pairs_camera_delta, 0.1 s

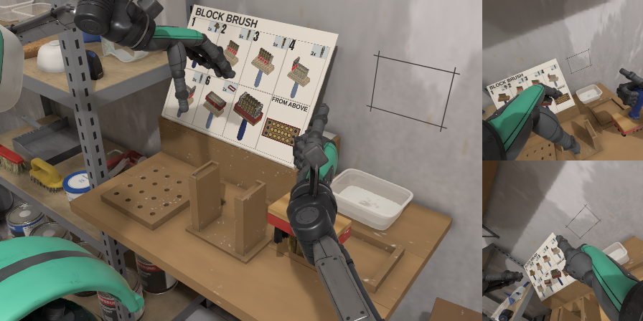R 72 -37 793, -56 -43 71, 83 -35 44, 0, tips 66 95 79, 22 44 69, 5 43 70, -11 41 70, -28 43 70. L -59 -125 829, 40 82 42, -62 58 -53, 96, tips 15 13 123, 21 -104 125, 4 -106 125, -13 -106 121, -29 -104 102. Base. Camera 692, -1 -85 -53

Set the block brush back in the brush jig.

R: position x=+3 y=+0 z=+4 rotation rx=-0.4 ry=+0.0 rz=-0.1 thumb thumb_x=-2 thumb_y=+0 thumb_z=+1 index index_x=+0 index_y=+1 index_z=-3 middle middle_x=+0 middle_y=+1 middle_z=-4 ring ring_x=+0 ring_y=+1 ring_z=-3 little little_x=+0 little_y=+0 little_z=-1 | L: position x=+2 y=+0 z=+4 rotation rx=-0.2 ry=-0.1 rz=+0.1 thumb thumb_x=+0 thumb_y=+0 thumb_z=+0 index index_x=+0 index_y=-2 index_z=+0 middle middle_x=-1 middle_y=+0 middle_z=+0 ring ring_x=+0 ring_y=+0 ring_z=+0 little little_x=+0 little_y=+0 little_z=+0 | base forward=-3 left=+0 turn_left=+0.1
